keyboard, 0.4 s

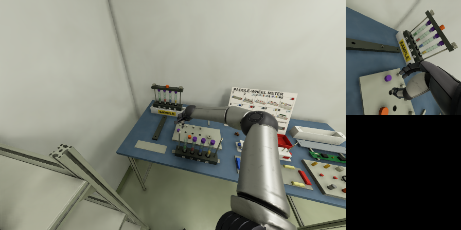R 54 541 548, 0 100 -1, -30 1 95, 36, tips 12 15 105, 20 64 105, 6 64 106, -9 34 55. Base. Head -24 40. Camera 1509, 0 64 77, 100 0 0

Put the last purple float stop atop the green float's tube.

> a8 f47 w20 q6
